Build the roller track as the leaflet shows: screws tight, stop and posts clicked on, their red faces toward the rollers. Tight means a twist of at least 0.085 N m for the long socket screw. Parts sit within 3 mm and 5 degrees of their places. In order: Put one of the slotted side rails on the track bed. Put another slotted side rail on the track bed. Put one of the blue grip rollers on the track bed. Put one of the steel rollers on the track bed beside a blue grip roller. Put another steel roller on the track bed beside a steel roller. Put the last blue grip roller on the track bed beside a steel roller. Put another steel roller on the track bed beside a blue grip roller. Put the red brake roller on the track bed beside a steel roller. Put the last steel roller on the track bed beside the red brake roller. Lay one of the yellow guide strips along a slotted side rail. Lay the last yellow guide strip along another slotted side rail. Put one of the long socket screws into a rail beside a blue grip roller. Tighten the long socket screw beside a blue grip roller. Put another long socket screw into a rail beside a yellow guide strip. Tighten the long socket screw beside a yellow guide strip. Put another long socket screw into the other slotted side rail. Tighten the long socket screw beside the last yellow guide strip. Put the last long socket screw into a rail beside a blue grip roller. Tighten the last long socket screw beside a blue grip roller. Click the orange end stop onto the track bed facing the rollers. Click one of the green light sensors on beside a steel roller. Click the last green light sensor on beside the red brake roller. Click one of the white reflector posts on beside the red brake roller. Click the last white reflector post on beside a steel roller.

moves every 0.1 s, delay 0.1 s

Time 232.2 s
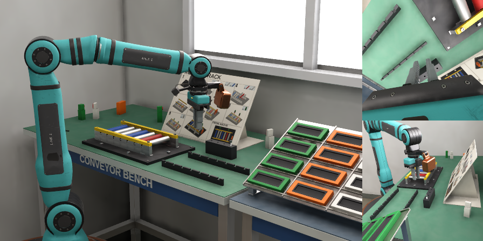C514 R515640766499600500458500591018

R559507499500437499500
R557510499500442499500
R549512499500457499500
R537512499500474500500
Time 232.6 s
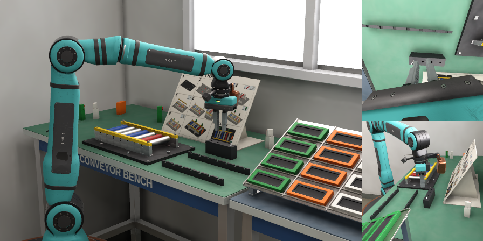C514 R536643766500600500408500539018

R520508499500488500500
R508503500
hold
hold
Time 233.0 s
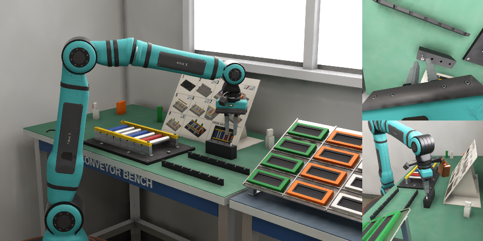C514 R544646766500600500403500523018

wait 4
R498499501
hold
hold
hold
R499506499500502500500
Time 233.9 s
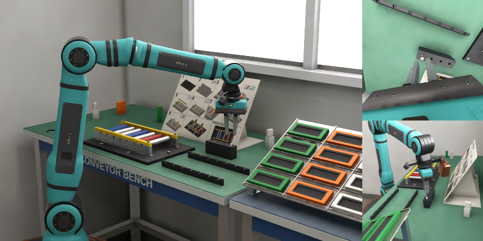C514 R543646766500600500403500524018

R499513499500504500500
R499518499500504500500
R499517500
R499511500
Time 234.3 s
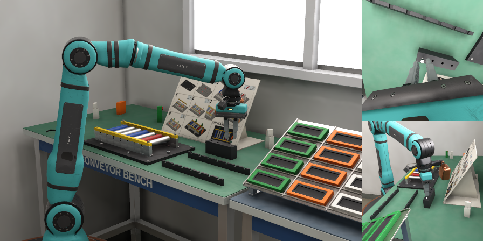C514 R544650766500600500404500527018

R499505500
hold
hold
R499498500500500499482
hold
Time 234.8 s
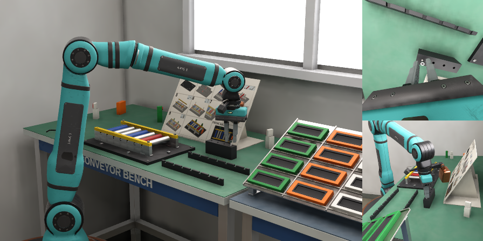C514 R544653766500600500404500527018

hold
hold
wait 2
R499487500
R499474500
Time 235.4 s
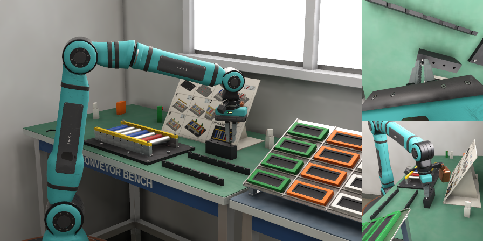C514 R544653766500600500404500527009

R498461500
R496458501
R487460506500498500500
R473467512500493501500
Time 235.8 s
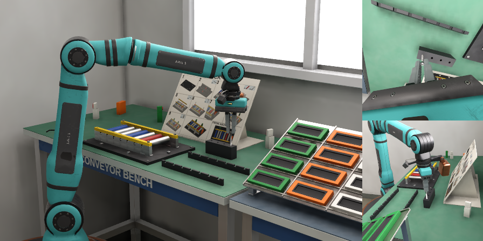C514 R543642766501600500404501527009

R453476520500480500500
R436484527500467500500
R425490532500456500500
R421495534500451501500
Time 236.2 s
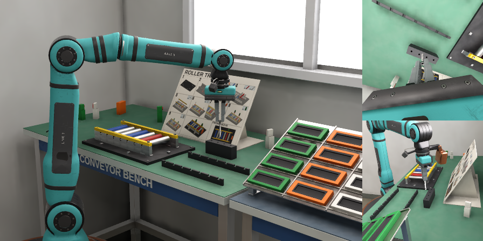C514 R530633771501600500400501508009

R421498534500448501500
R421499534500447501500
R421498533501446501500
R420498533501446501500
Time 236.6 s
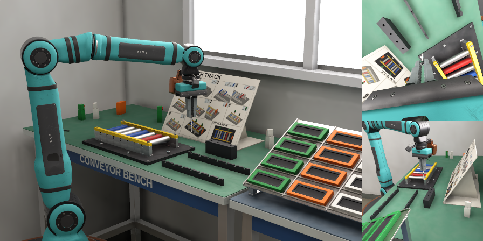C514 R503632783501600499413500450009

R420499533501446501500
R420499534500446501500
R420499534500446501500
R421499534500446501500
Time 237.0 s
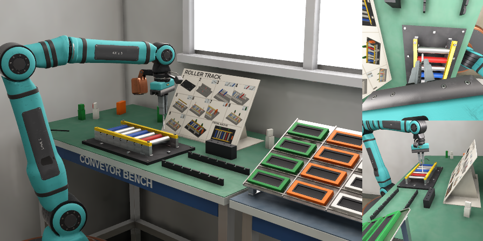C514 R476632793501600500460500408009

R424499532501448501500
R427499531501451501500
R431499529500453501500
R434499528500455501500
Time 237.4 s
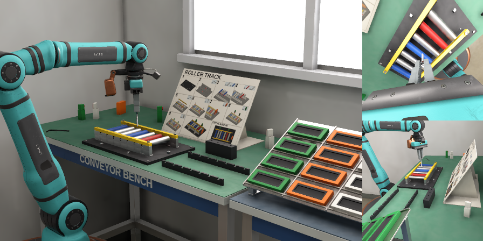C514 R450632804501600500521500402009

R436499527500457501500
R436500527500461502500
R437501527500465502500
R445505524500474501500
